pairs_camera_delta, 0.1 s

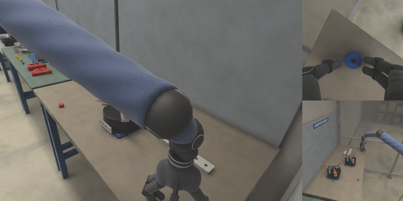R 61 300 526, -5 87 49, -95 -19 25, 53, tips 0 -39 164, 15 37 165, -15 37 165. Base. Camera 540, 5 -88 -48

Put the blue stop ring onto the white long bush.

position x=-1 y=+11 z=+7 thumb thumb_x=+0 thumb_y=+0 thumb_z=+0 middle middle_x=+0 middle_y=+0 middle_z=+0 | base forward=+0 left=+0 turn_left=+0.0
